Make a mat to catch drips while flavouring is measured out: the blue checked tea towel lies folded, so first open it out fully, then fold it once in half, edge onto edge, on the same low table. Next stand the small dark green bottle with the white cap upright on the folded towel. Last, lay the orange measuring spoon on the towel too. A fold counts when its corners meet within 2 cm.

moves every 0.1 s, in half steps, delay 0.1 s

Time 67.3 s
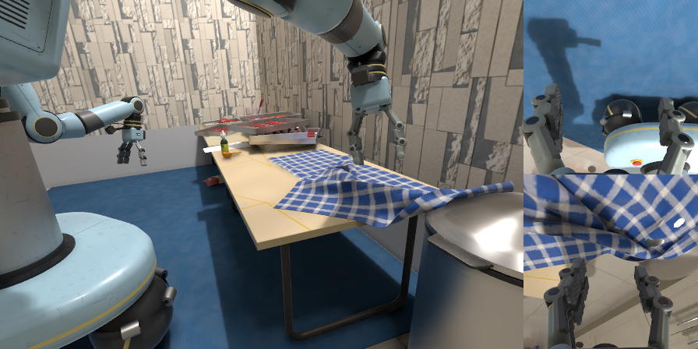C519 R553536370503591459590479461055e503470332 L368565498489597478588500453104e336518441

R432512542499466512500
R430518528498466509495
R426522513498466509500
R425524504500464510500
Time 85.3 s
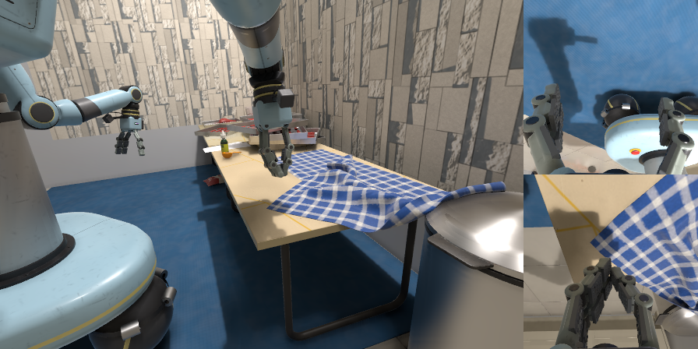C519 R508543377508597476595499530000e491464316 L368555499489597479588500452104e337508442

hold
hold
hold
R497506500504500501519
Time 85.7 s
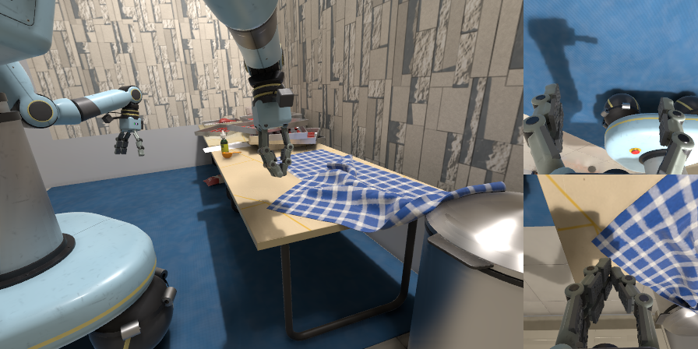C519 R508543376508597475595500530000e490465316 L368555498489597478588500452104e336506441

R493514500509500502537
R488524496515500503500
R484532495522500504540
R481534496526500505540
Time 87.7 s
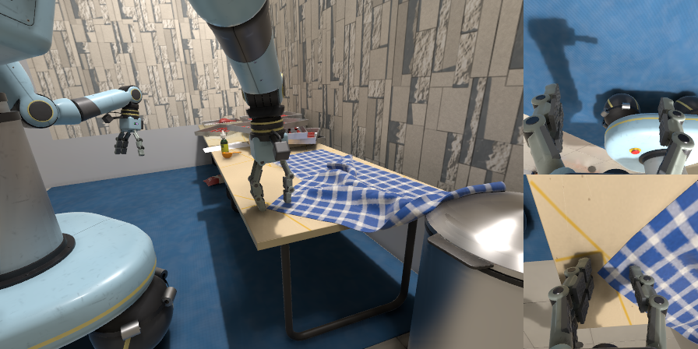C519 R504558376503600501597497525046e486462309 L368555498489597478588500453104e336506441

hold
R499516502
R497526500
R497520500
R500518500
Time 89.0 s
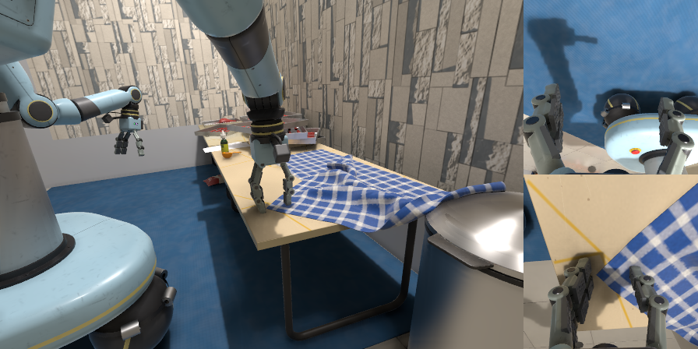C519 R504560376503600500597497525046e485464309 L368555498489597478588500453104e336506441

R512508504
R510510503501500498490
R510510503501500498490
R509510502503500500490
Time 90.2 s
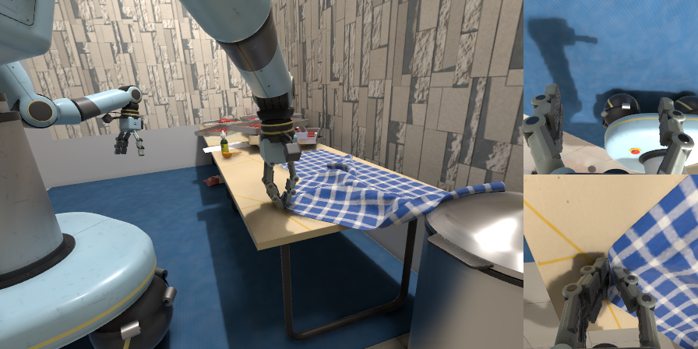C519 R509560378503600500597497525005e485466311 L368555498489597478588500452104e336506441

hold
R503510500500500500500
hold
R503508500
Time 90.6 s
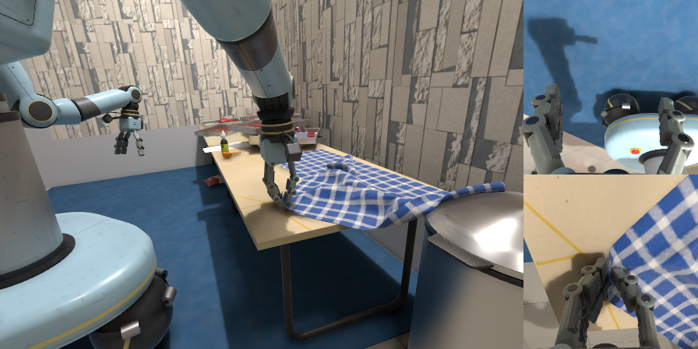C519 R509560378504600501597496525003e485466311 L368555498489597478588500452104e336506441

R501502498
R501494498
R501480498
R500470500
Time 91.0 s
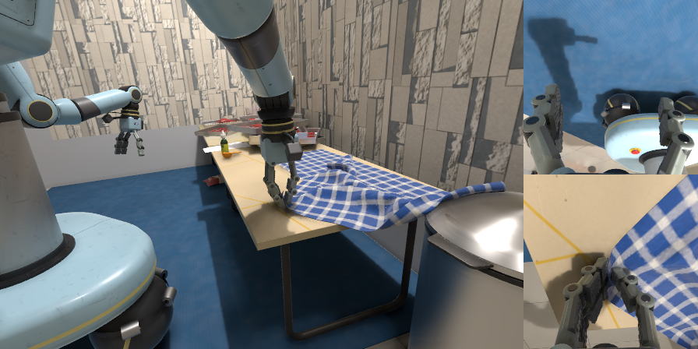C519 R509559378504600501597496525003e486464311 L368555498489597478588500453104e336506441

R498474499
R500484500
R500494500
hold
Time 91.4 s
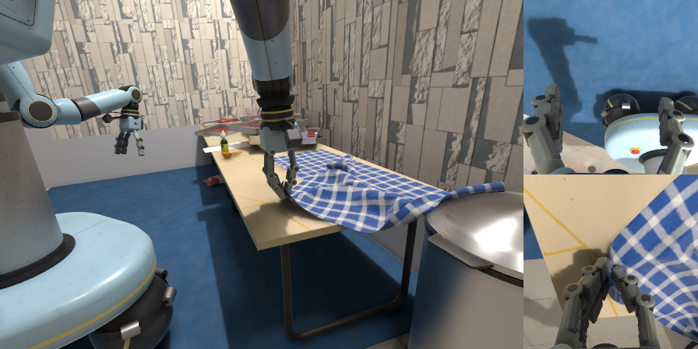C519 R509554378504600501597496525003e493454312 L368555498489597478588500452104e336506441

R500502500
hold
R500502500
R496500495496498502500
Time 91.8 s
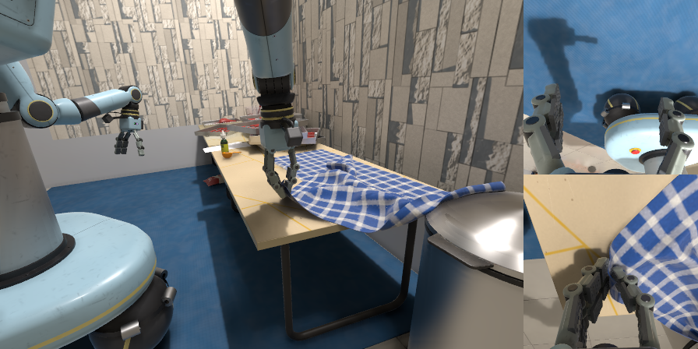C519 R509553378504600501597496525003e494453312 L368555498489597478588500452104e336506441

R494498488492494501500
R492494477483488500500
R488490466476484502500
R486486462473482503500
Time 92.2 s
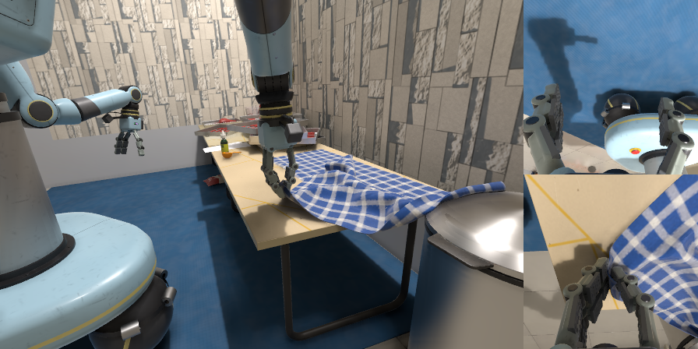C519 R508552375504600495595498530003e494453312 L368555498489597478588500452104e336506441

R486486458470482503500
R486488455470480503500
R490492450472478501500
R491494444473478503500
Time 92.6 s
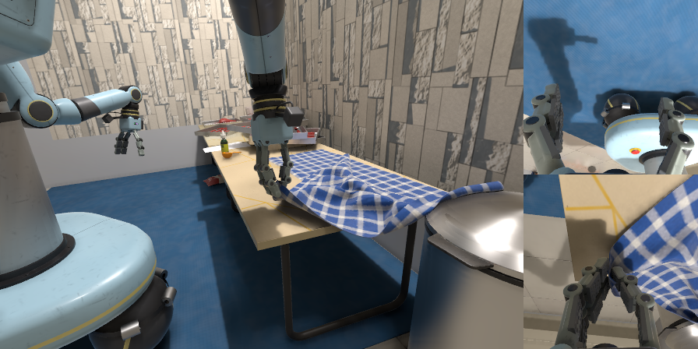C519 R506549366504597475590507542002e493455312 L368555498489597478588500452104e336506441

R492496440473478503500
R495496436473476503500
R496498438475476504500
R497498440475478504500
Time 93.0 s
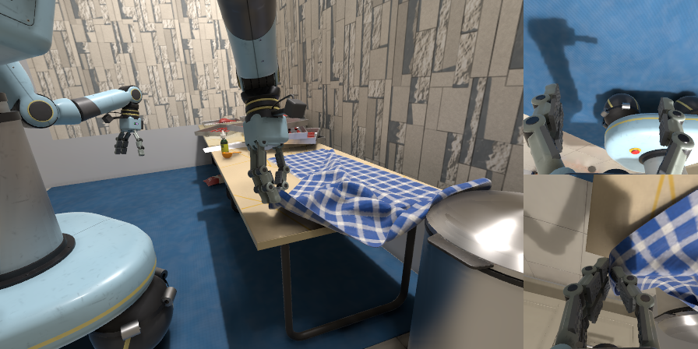C519 R504547354508590458582518554002e491455310 L368555498489597478588500452104e336506441

R496498445475480504500
R496498458480484503500
R497500473489488502500
R499502487
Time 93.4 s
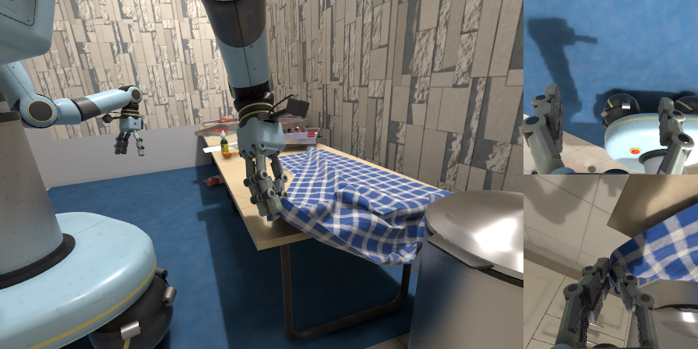C519 R503546342513583445573530562002e489456308 L368555498489597478588500452104e336506441

hold
hold
hold
hold
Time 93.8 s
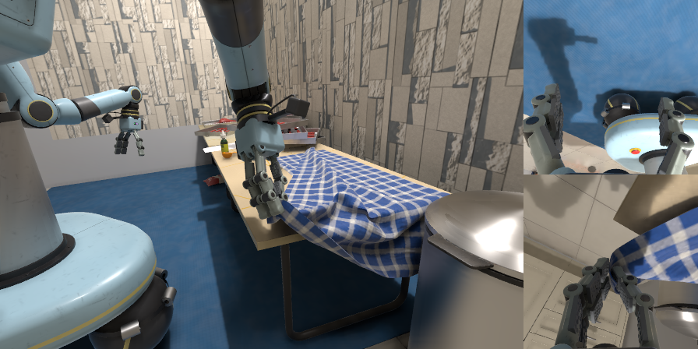C519 R503546340514582444571531563002e488455307 L368555498489597478588500452104e336506441

hold
R499504502
hold
hold
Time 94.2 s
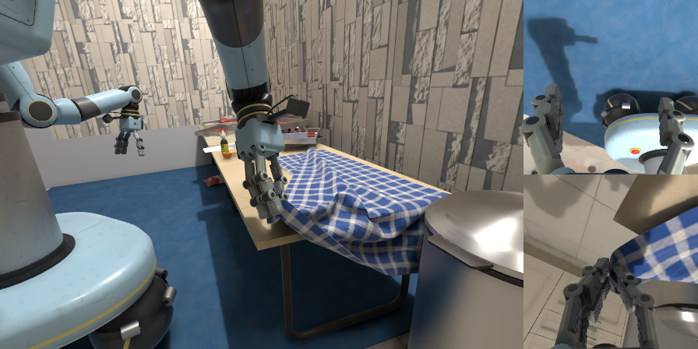C519 R503546341514582444571531563002e488456307 L368555498489597478588500452104e336506441

hold
hold
hold
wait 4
R498502493498498499500
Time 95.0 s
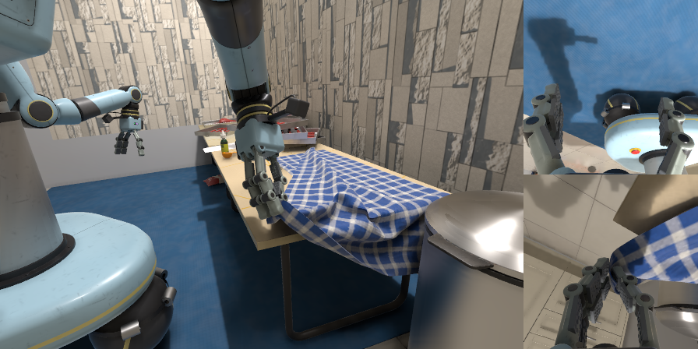C519 R503546341514582444571531563002e488456307 L368555498489597478588500452104e336506441

R493500485497496498500
R489500472495492494500
R486500462493488492500
R484500454493486492500
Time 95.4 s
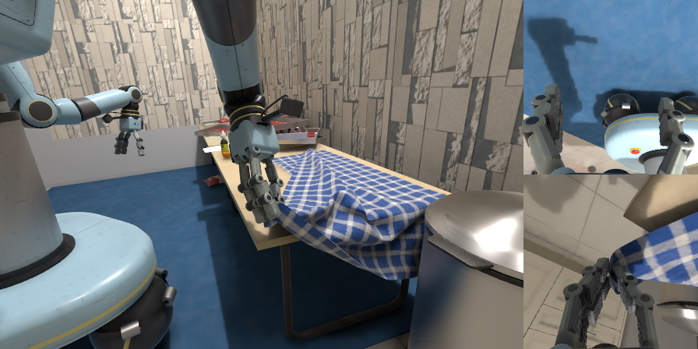C519 R502546336519580443569531565002e488454306 L368555498489597478588500452104e336506441

R484500451493486492500
R486504452492486494500
R489510455494486495500
R494514454497486498500
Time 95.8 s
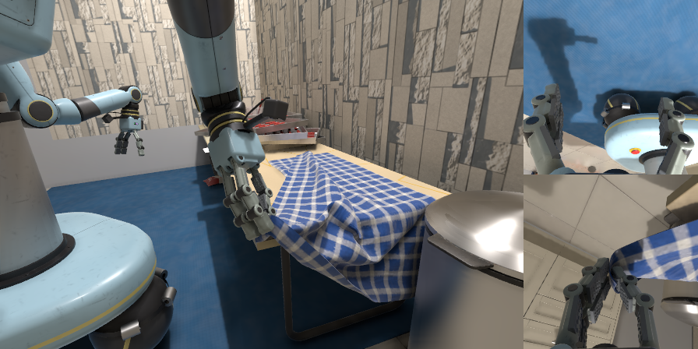C519 R499546326529576441564531571002e486450302 L368555498489597478588500453104e336506441

R498516456498486499500
R498516469500490500500
R497512480500494500500
R500508490500496500500
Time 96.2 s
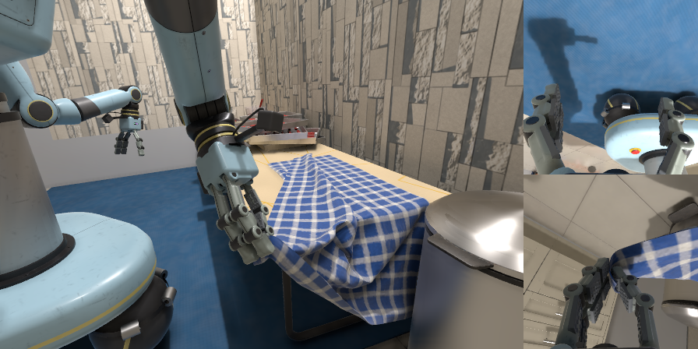C519 R498548318534575443558531576002e483447298 L368555498489597478588500453104e336506441

hold
hold
R499502502
hold
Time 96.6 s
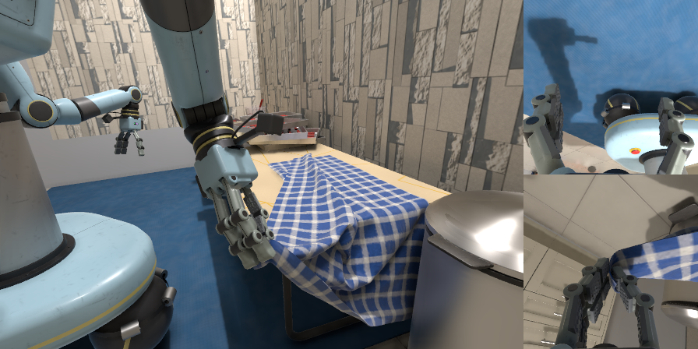C519 R498549317535575444557531576002e483446298 L368555498489597478588500453104e336506441

hold
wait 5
R497510500
R493516502
R491526506501500498500
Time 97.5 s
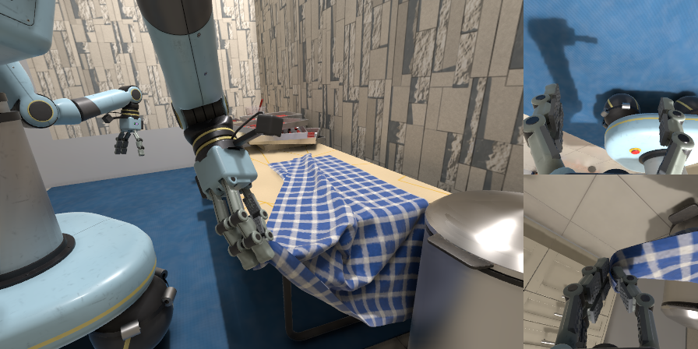C519 R498550317535575444557531576002e482447297 L368555498489597478588500452104e336506441

R487534508
R484538508
R483538510
R485538511
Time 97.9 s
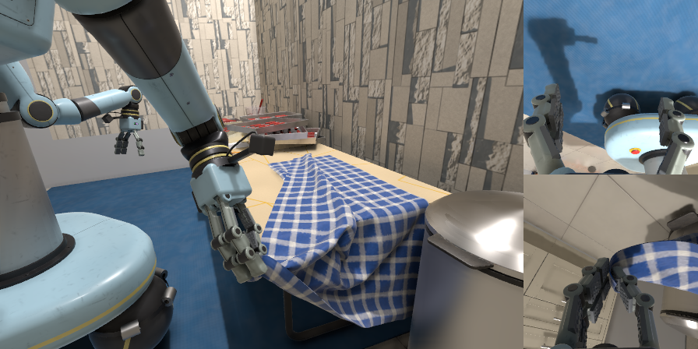C519 R495556319535575444557531576002e468458294 L368555498489597478588500453104e336506441

R485536511
R486532512
R487530511
R491524508
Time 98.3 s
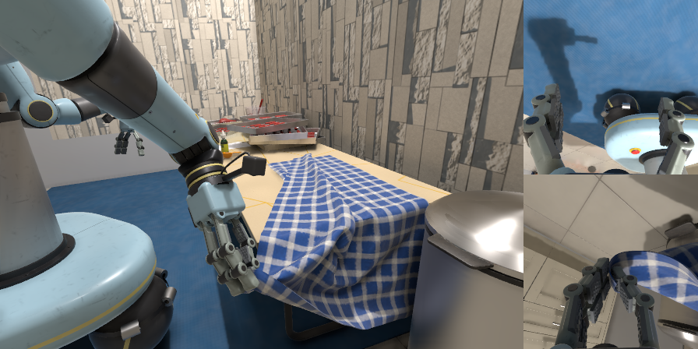C519 R492563321535575444557531576002e456469295 L368555498489597478588500453104e336506441

R495516504
hold
hold
hold
hold
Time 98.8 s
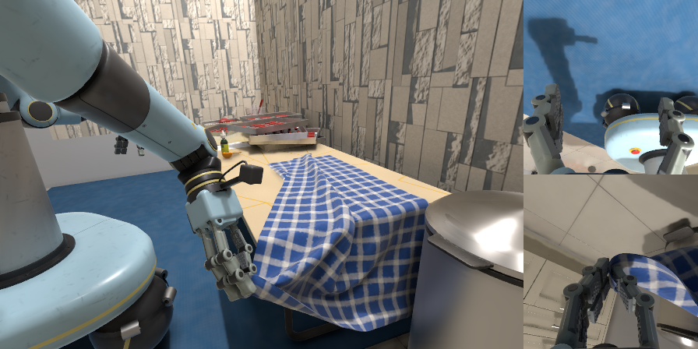C519 R491566322535575444557530576002e451473296 L368555498489597478588500452104e336506441

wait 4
R500502497500500500516
hold
R500502500
hold
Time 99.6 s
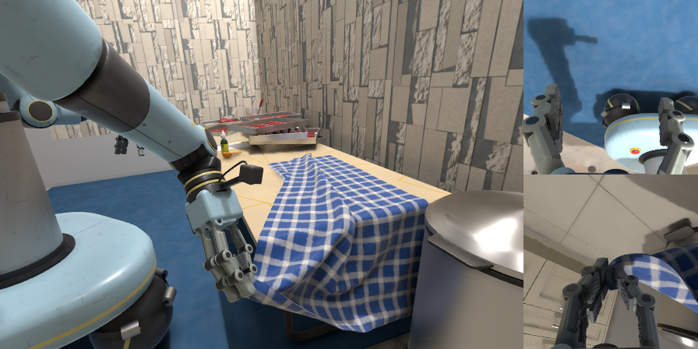C519 R491565321535575444557530576010e452473296 L368555498489597478588500452104e336506441

R499502502500500500518
hold
R500502500
hold
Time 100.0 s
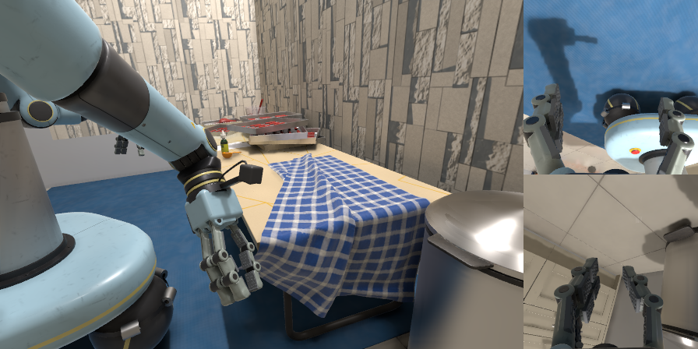C519 R491565322535575444557531576036e451473296 L368555498489597478588500452104e336506441

R500500500
R498492503500500503500
R494484508499502504505
R491468513500506507500
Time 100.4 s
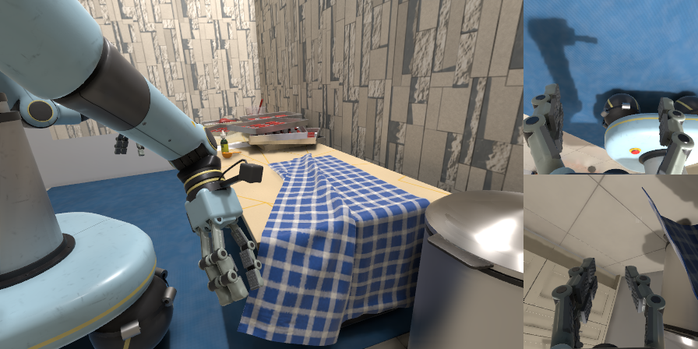C519 R491565322535575444557531576037e452472295 L368555498489597478588500452104e336506441

R488456516498510509506
R488452523498514509500
R494454532502518504500
R504460542507522498500
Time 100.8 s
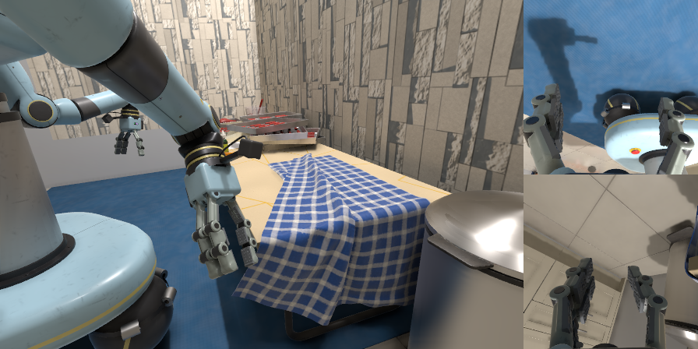C519 R489556325527576441560534572043e461467295 L368555498489597478588500452104e336506441

R512466548510528493500
R517468555511532488503
R517470557511532485500
R517472557512532484500
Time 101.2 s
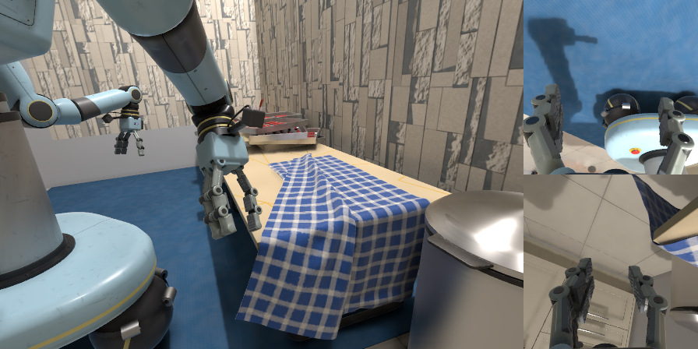C519 R490548336520579442574526562046e474463300 L368555498489597478588500452104e336506441

R520472557513532485500
R519472559513532485500
R518474560513532485500
R518478563515532486500
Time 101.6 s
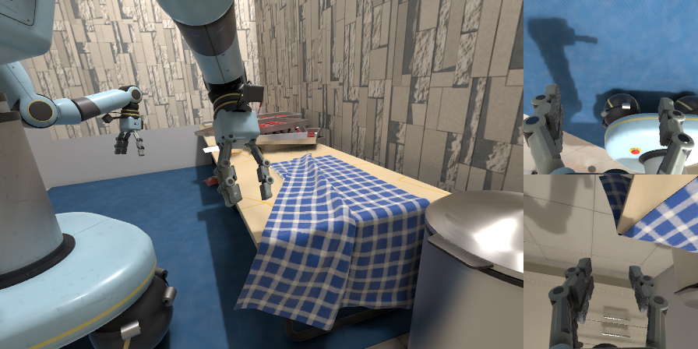C519 R494541348516583446589512544046e483462306 L368555498489597478588500452104e336506441

R522482568517532487500
R523488577520532490500
R523494584522530494500
R523496587524528495500
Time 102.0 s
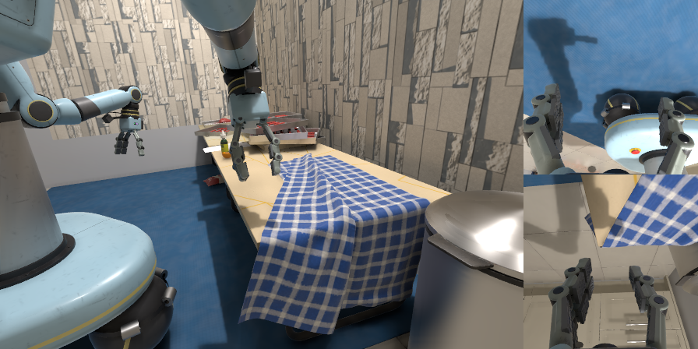C519 R498537360512587452597500525046e487466313 L368555498489597479588500452104e336506441

R523496587523528492500
R522496588523530492500
R522496588525530493500
R525496588525528493500
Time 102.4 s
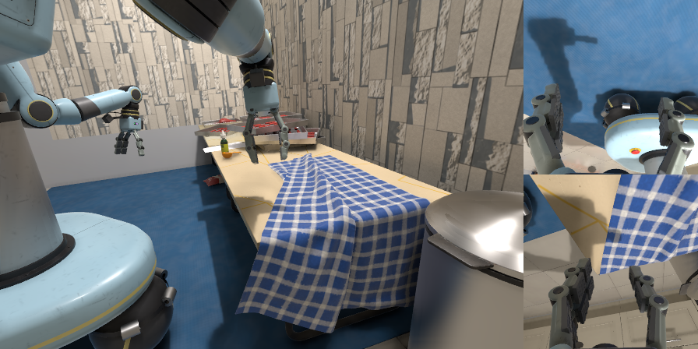C519 R503535379507593465600493502046e485477322 L368555498489597479588500452104e336506441

R525496588523528492500
R524496589523528492500
R524496589523530492500
R525498591522530494500
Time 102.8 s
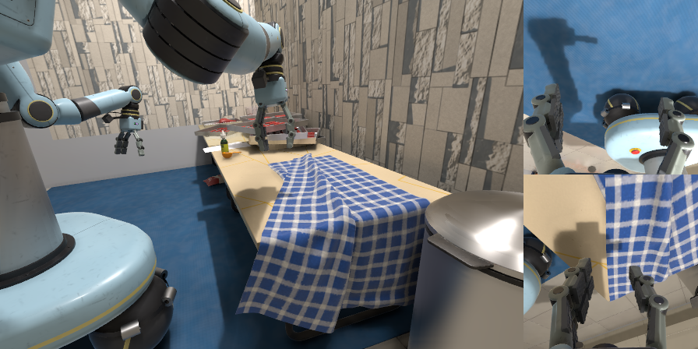C519 R509533400505598482597490476046e484486334 L368555498489597479588500452104e336506441

R527502595518530496500
R528506600512532497500
R527510605508534499500
R528512607507534500500
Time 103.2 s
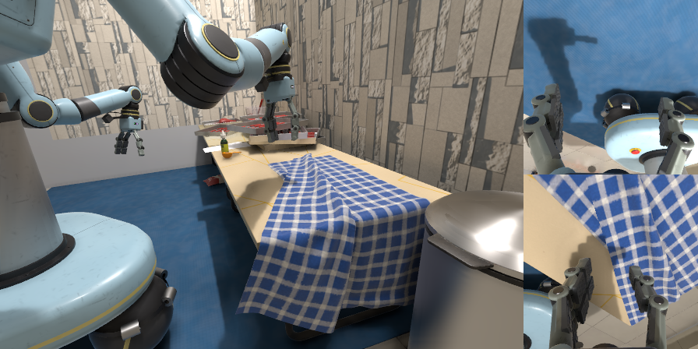C519 R514533420505600493588492454046e480494353 L368555498489597479588500452104e336506441

R528512607506534502500
R529510606506534502500
R529510606504532501500
R529512603506532499500
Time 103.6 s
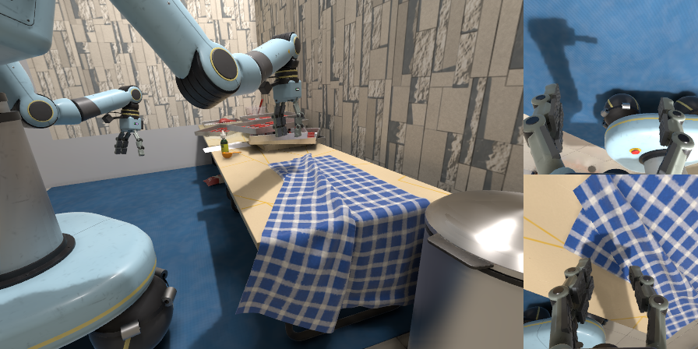C519 R520535443501600496574497433046e477495379 L368555498489597479588500452104e336506441

R524512595506530499500
R519508571506522499500
R513506547503514500500
R507506520503508500500
